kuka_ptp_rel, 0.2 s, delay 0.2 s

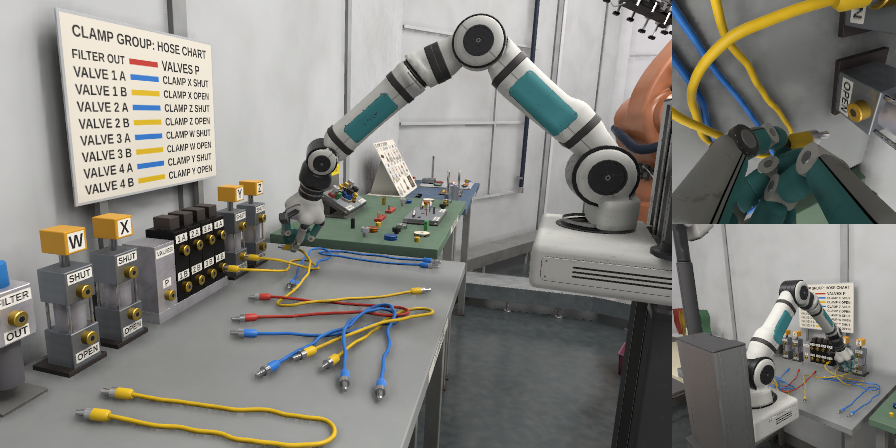R joints -8 38 93 154 -30 -95, 732 47 64, 39 -16 -91, 48 -81 35, 15, tips 0 -9 147, -20 7 93, 16 21 146, -6 8 148, 12 4 124. Torso joints 670. Base. Camera 123 1132 393, 40 -89 -22, -91 -42 1

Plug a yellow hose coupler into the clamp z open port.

PTP_REL {A1 0.02, A2 0.59, A3 -0.86, A4 0.43, A5 -0.25, A6 -0.70}
GRIP(0.0)
SET_ring({ring_x 2.5, ring_y -4.0, ring_z -2.4})
